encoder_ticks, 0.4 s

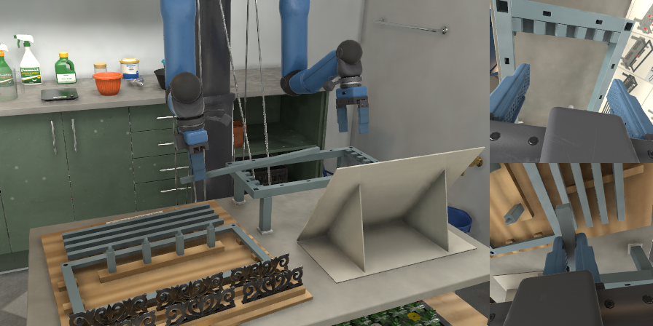R joints 23 0 114 7 -111 81, 415 -327 1020, 8 9 -99, -98 18 -7, 13. L joints -6 -2 125 1 -108 86, 446 174 1073, 25 -5 -97, 95 -17 26, 94. Torso joints 845. Base. Camera 1412 -826 1492, -78 50 -37, 53 85 2
2305,2049,3345,2127,780,2965,13,1982,2026,3473,2062,815,3029,94,845,0,0,2048

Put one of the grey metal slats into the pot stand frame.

2087,2072,3326,2100,796,3180,0,1983,2026,3474,2063,815,3029,94,845,0,0,2048
